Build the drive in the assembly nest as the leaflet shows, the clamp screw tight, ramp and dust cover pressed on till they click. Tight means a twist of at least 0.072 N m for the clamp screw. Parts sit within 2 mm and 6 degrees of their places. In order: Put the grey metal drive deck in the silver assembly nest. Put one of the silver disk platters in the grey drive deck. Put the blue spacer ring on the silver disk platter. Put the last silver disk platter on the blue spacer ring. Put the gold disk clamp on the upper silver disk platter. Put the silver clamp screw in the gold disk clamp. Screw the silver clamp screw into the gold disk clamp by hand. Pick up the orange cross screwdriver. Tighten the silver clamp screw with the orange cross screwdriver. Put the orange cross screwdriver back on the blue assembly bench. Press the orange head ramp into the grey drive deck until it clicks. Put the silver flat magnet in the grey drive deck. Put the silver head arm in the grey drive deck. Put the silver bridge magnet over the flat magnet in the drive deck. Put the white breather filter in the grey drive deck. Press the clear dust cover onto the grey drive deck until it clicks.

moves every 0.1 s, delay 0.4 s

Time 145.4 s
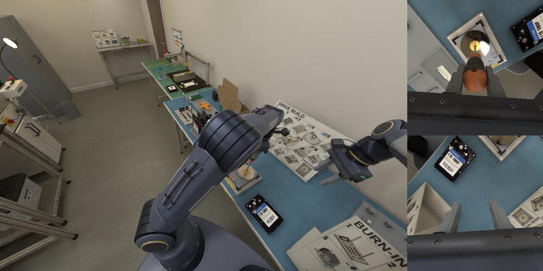C546 R607623314474597504516500599048e582544248 L560639351500600500485500401032e511552296

L498503500500519500500
L498503500500519500500
L498503500500518500500
L499503499500513500500
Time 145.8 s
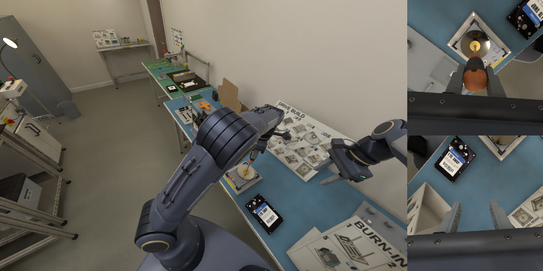C546 R607623314474597504516500599048e582544248 L560639351500600500460500408032e510552297

hold
hold
L498503499500495500500
L498502499500490500500
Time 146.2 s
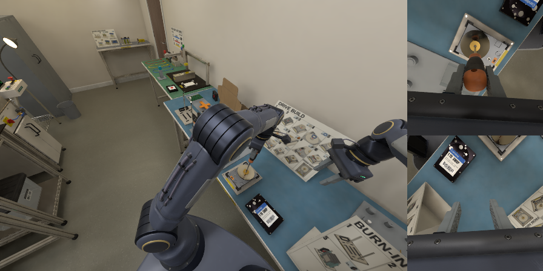C546 R607623314474597504516500599048e582544248 L560639351500600500439500421032e508551299

L498499499500491500500
L499496499
L499495499
hold
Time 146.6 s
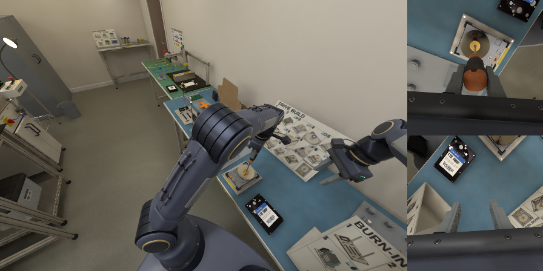C546 R607623314474597504516500599048e582544248 L560639351500600500437500422033e508551299

hold
hold
L498493500
L499488500500500499500
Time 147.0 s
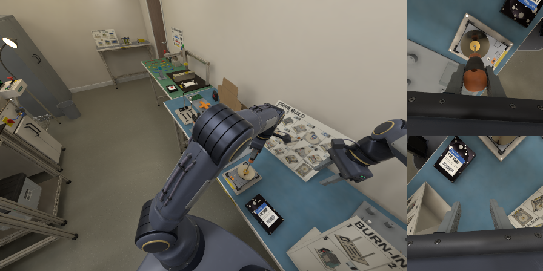C546 R607623314474597504516500599048e582544248 L560638351500600500444500417033e508551298

L500485499499499496500
L501488497497498493500
L502494496495496488500
L503502494494496485500
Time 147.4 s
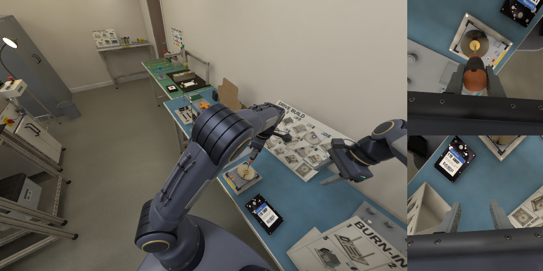C546 R607623314474597504516500599048e582544248 L560636351500600500444500417033e508551298

L504506494493495483500
L504506494493495482500
L505504495493495482500
L504504494493495482500
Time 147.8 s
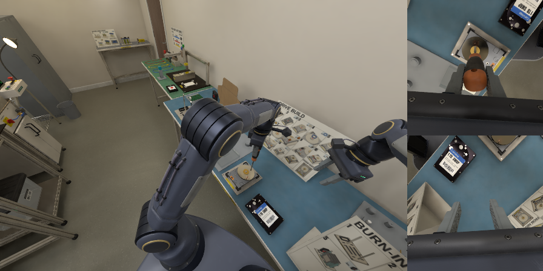C546 R607623314474597504516500599048e582544248 L561633350512599495447502415033e503548299

L504504495493495483500
L504504495493495483500
L504503495493494483500
L504503495493494482500
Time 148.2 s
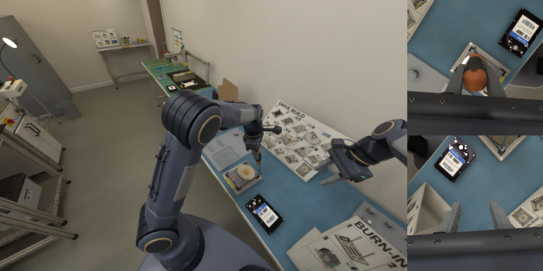C546 R607623314474597504516500599048e582544248 L563635348534593488453506412032e494546304

L503503495493495482500
R498500501 L503503495493495482500
R490502508 L503503495493495483500
R481505518 L503503495493495483500
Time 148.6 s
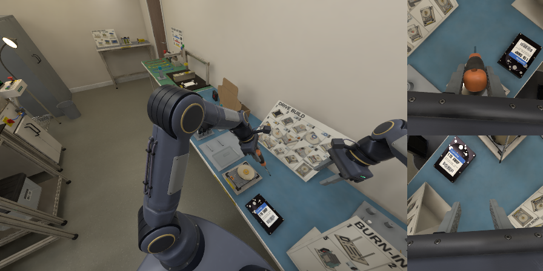C546 R607623314474597504516500599048e582544248 L565637346559579483463507407032e486546310

R471508528 L503503495492495482500
R465510534 L502502496493495482500e495515523
R462511537 L502502496493495483500
R463511536e485508530 L502501496494495484500
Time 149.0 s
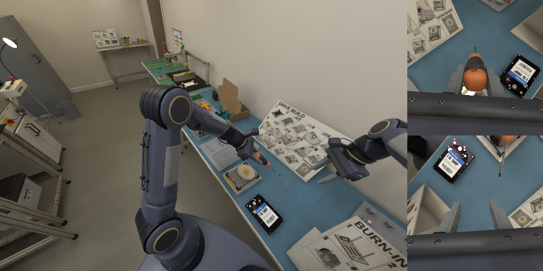C546 R605624316474597504516500599048e581544249 L567639344577560481472506404032e478549318

R465515533 L502501497495496487500
R468520528 L501501498496497490500
R477526517
R486529507501500500500 L500500498500500498500
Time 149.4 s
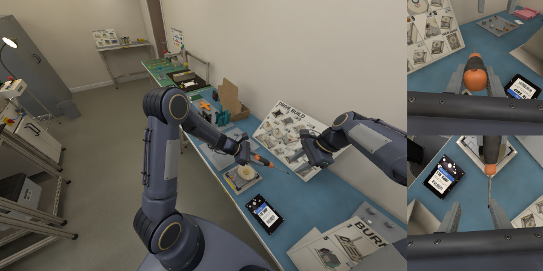C546 R591628330474597504516501599048e578546258 L568640342591538482480502402032e476554327

R491528501
R494522499
R496513499
R499504499
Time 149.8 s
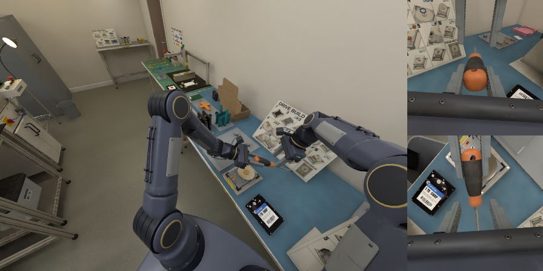C546 R581636340475597504516501599048e573550268 L569641342595526484483499401032e476559333

hold
R500500498500500500470
hold
R500499499
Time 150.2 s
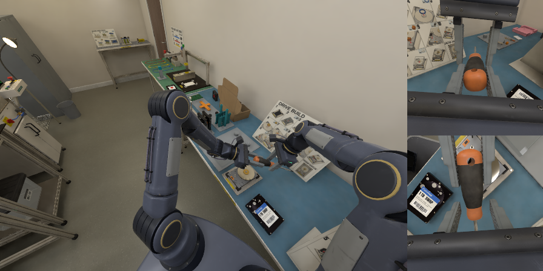C546 R578645341475597504516500599048e573552271 L569641342595526484483500401032e476559333

hold
hold
hold
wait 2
L499499498499500500518
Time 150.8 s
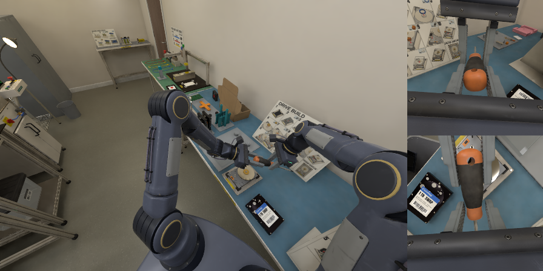C546 R578645341474597504516500599027e573552272 L569641342595526484483500401032e476559333

hold
hold
L500499499
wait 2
L494498500
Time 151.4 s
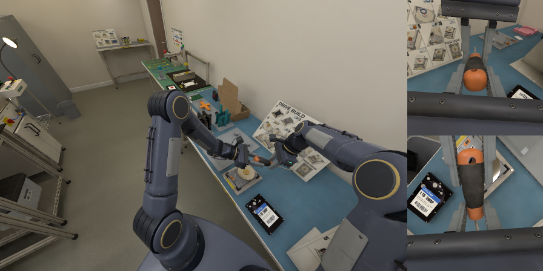C546 R578645340474597503516501599027e573552272 L569641342595526484484500401032e476559333

L483495502
L472492504
L464490505
L465490504
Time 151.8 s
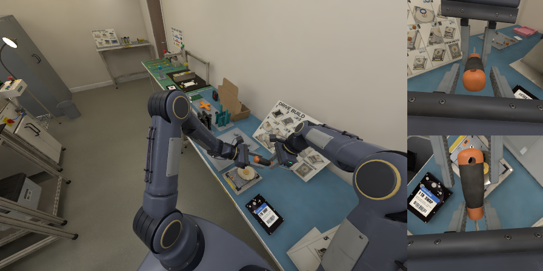C546 R578646341475597504516500599027e573552272 L569641342595526484484499401050e476559333

L471492503
L483495501
L492497501
hold
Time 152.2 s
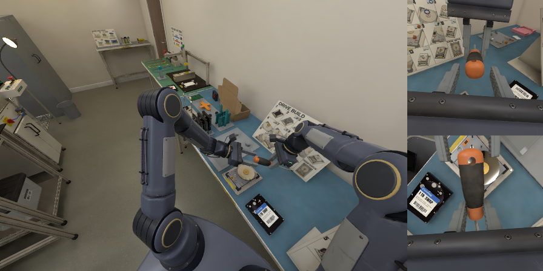C546 R578645341474597504516500599027e573552272 L559638344595526484484499401050e469556330

hold
hold
hold
L501499498
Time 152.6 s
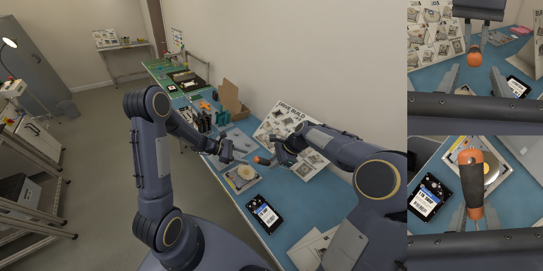C546 R578645341474597504516500599027e573552272 L551636345595526484484499401050e464554327

hold
L501499498
hold
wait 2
R507502493500504498500 L500495499
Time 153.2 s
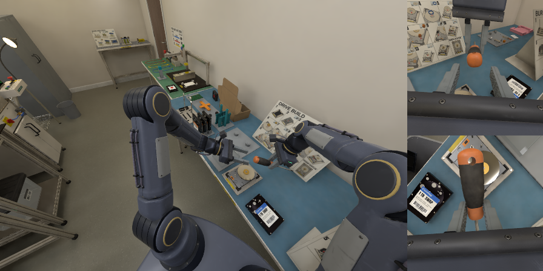C546 R578646341475597504516500599027e573552272 L551636345595526484484499401050e464554327

R516506487499509497500 L500492500
R524509481498514496500 L498490506500498502500
R528510478497516495500 L495494515499494504500
R530511477497517494500 L492503527499490507500
R530512476497518494500 L490512536498487509500
R531512476497518494500 L489517541497485511500
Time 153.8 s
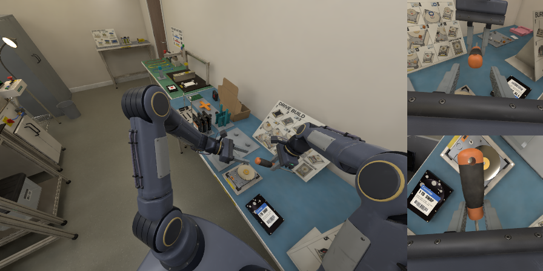C546 R581647338477597505522500598027e573551270 L551634345595526484484499401050e464553326

R531513475497518494500 L488518542497484511500
R530516476497517494500 L487517540497485511500
R528522477497517494500 L486517541497484511500
R519535484498511496500 L487517541497484511500
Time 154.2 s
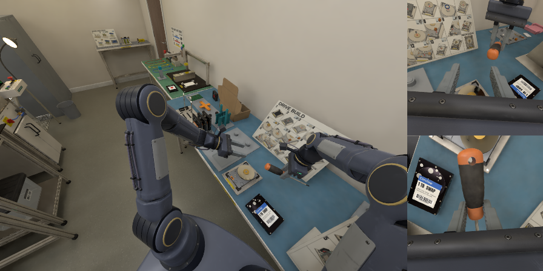C546 R593652330485599506545502590027e573550268 L549635355594534495496497400050e462552324

R508546492499505498500 L487517541497485511500
R502552497500501499500 L487517541498485511500
R500549499 L486517541498485511500
R499540499 L485517540498484512500
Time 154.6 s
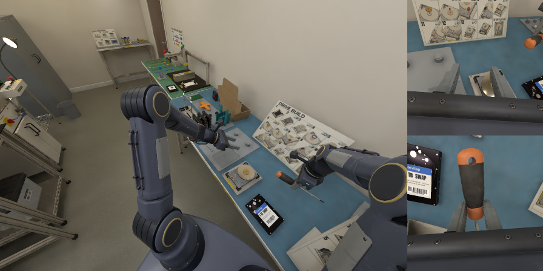C546 R605659320494600504565501576027e574550268 L543643373587549513518493402050e464553326

R499528499 L486517540497484512500
R500515499 L487515537497485511500
R500508499 L486515536498486510500
R499503500 L489512528499489508500
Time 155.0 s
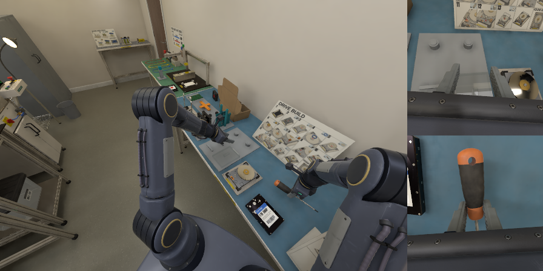C546 R608679318497600503569500573027e578559278 L538650390574562528540493409050e469555328

R499502499500500500515 L492508520499491506500
R500500499500500500508 L496503510
hold
hold
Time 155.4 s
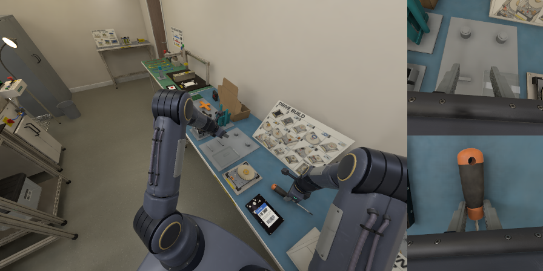C546 R607688318497600503569500573026e581564282 L532657406556573538559498419050e480558331

hold
hold
hold
hold
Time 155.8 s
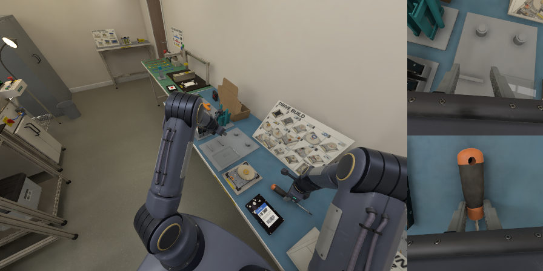C546 R607688318497600503569500573030e581564283 L530660412549577542565500424050e486561332

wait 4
R500490499
R500480499
R500476499
R500477499500500500495
R503475498500502500500
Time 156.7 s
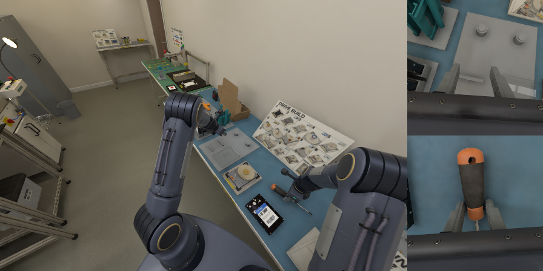C546 R607688318497600503569500573034e581564283 L530660412549577542565500424050e486561332

R508471498500504500500
R519476497500510500505
R531483495500516500500
R537488493499520500500
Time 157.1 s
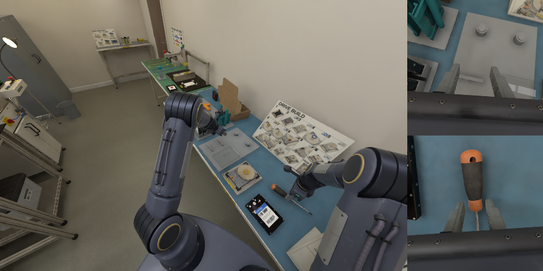C546 R607681318497600503569500573034e579559279 L530660412549577542565500424050e486561332

R536489492499520499500
R535489491499520499500
R534490490500519499500
R534493488500520500500
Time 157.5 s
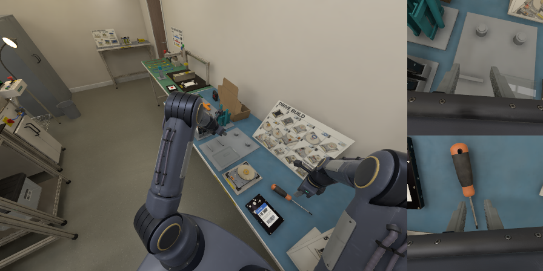C546 R615670317497600504578500563029e579556275 L531660412549576542565500424050e486561332

R533497487500520500500
R531501486500520500500
R530503484499519499500
R528503482499519499500
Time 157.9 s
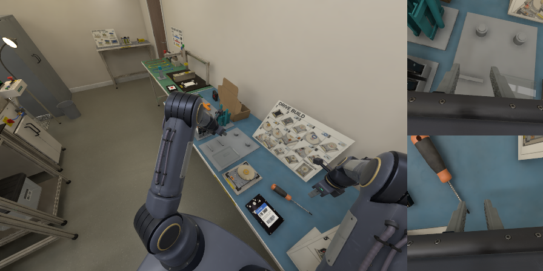C546 R629666314499600503592500539029e582558275 L530660412549577542565500424050e486561332

R527503481500520500500
R526503479500520500500
R526504477499520500500
R524503478500519500500
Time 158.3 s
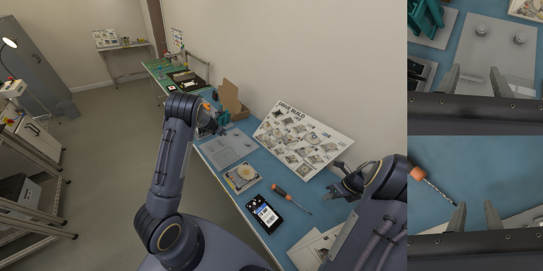C546 R642666309500600503599500512029e587561276 L530660412549577542565500424050e486561332

R524503476500519500500
R522503475500519500500
R521504474499519500500
R521504472499520500500
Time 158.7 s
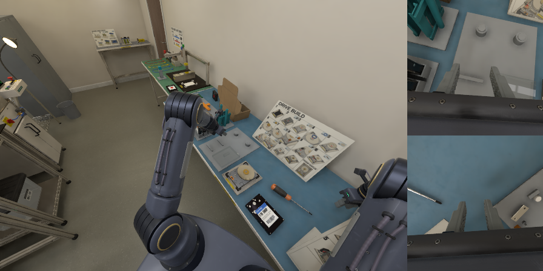C546 R653668301500600502599500483029e593565276 L530659412549577542565500424050e486561332

R520503471499520500500
R519503468500520500500
R517503468500519500500
R516503468500519500500
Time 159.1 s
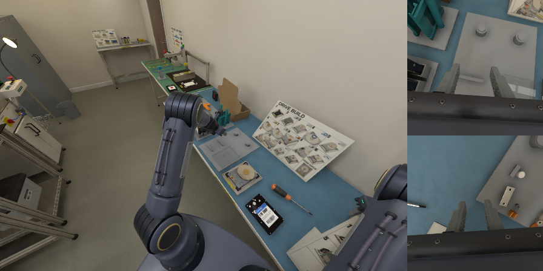C546 R663670291500600501590500457029e598568275 L530659412549577542565500424050e486561332

R514503469499518500500
R510507476500513500500
R506510483500509500500
R502507492
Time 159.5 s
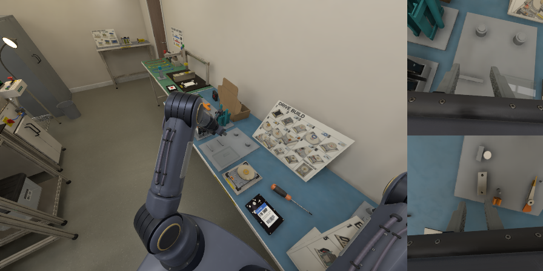C546 R670671280500600501577500436029e604571273 L530660412549577542565500424050e486561332

R500502497
hold
hold
hold
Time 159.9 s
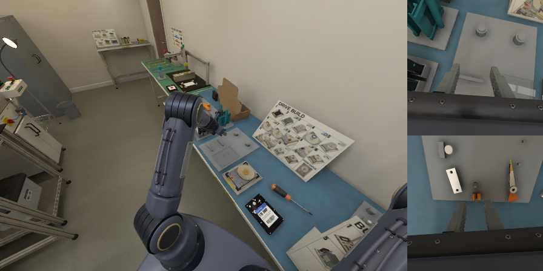C546 R676674269500600500560500420029e609575271 L530659412549577542565500424050e486561332

R499499500
R499499501
hold
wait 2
R498507500500501499500
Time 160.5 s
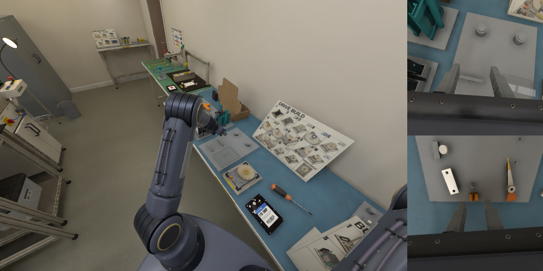C546 R676675268500600500559500419029e609575270 L530660412549577542565500424050e486561332

R497515500500502499500
R497519500500502500500
R499517500
R499514500500501500500
R499510499
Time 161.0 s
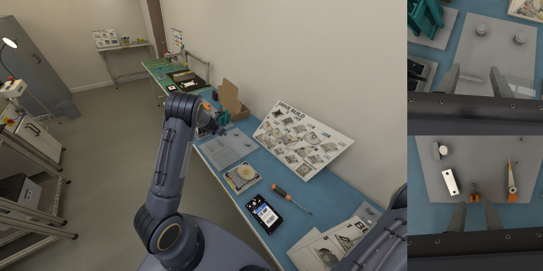C546 R676677269501600500558500419029e609575271 L530659412549577542565500424050e486561332

R499506499
hold
hold
R499498499500500500478
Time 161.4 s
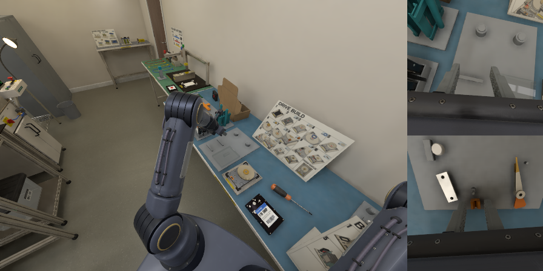C546 R676684269500600500557500418029e611579272 L530660412549577542565500424050e486561332

hold
hold
R499499500
hold
hold
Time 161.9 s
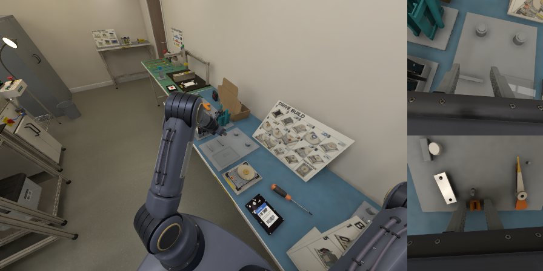C546 R676685268500600500557500418029e612580272 L530659412549577542565500424050e486561332

R499498499
R499490499
R499481499
R499472500
R499470500
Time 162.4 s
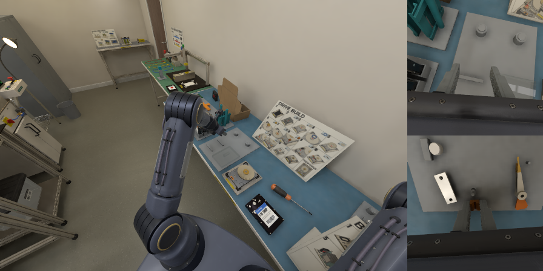C546 R676685269500600500557500418015e612580272 L530659412549577542565500424050e486561332

R499473500
R499480499
R499489499
hold
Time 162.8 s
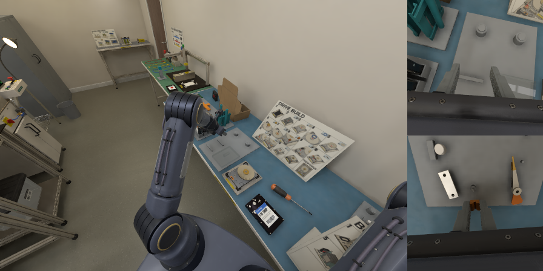C546 R675679268500600500557500418015e610577272 L530659412549577542565500424050e486561332

R499499500
hold
R498499501500499500500
R491499511500496500500
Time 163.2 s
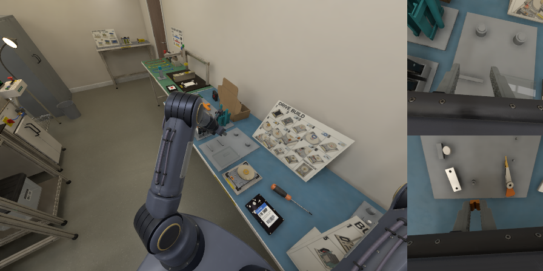C546 R676670269500600500557500418015e607572270 L530659412549577542565500424050e486561332

R483499524500492500500
R474499536500488500500
R468499543500486500500
R465499545500485500500
R463499546500484500500e473496518
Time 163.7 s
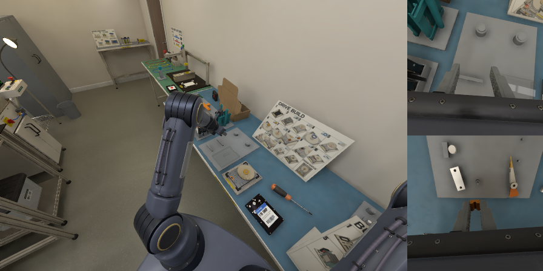C546 R673670272500600500560500420015e606572271 L530659412549577542565500424050e486561332

R462500543500483500500e473496517
R461500541500483500500
R459499539501483500500
R456499538501483500500
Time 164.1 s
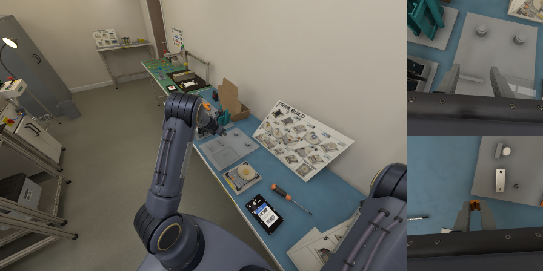C546 R661670289500600500575500434015e597569276 L530660412549577542565500424050e486561332

R455499535500483500500
R452500533500483501500
R450500531500483501500
R449500528500482500500
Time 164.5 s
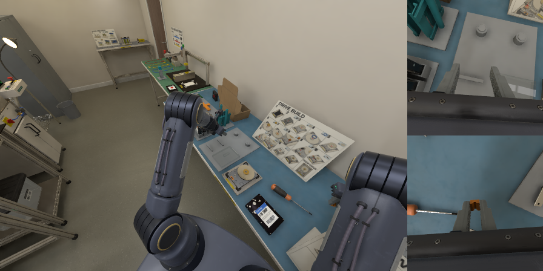C546 R647671304500600500587500451015e586566282 L530660412549577542565500424050e486561332

R449499524500482500500
R447499522500482500500
R447499519500483500500
R444500517500483500500
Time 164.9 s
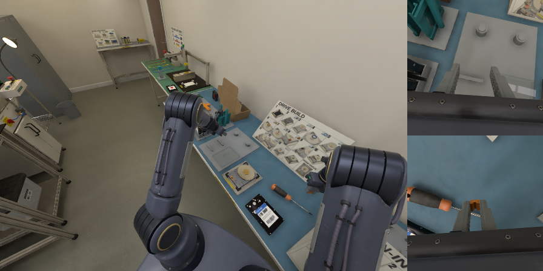C546 R625671320500600500597500477015e575564285 L530660412549577542565500424050e486561332

R443500514500483501500
R443500511500483501500
R443499508500483500500
R442499506500483500500
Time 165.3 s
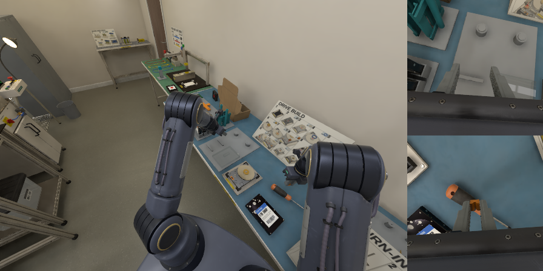C546 R603671329501600500600499502015e563561286 L530660412549577542565500424050e486561332

R441499504500484500500
R442501502500484501500
R445505500500485501500
R452510498500487501500
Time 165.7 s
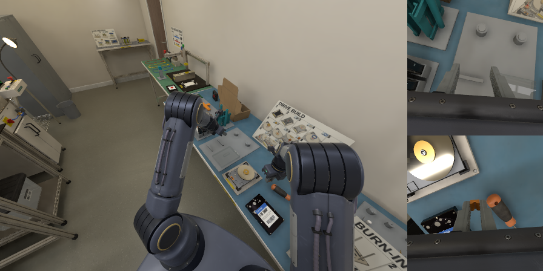C546 R580671334501600500597500526015e552559284 L530660412549577542565500424050e486561332

R468517498501491500500
R486520499
R497515499
hold
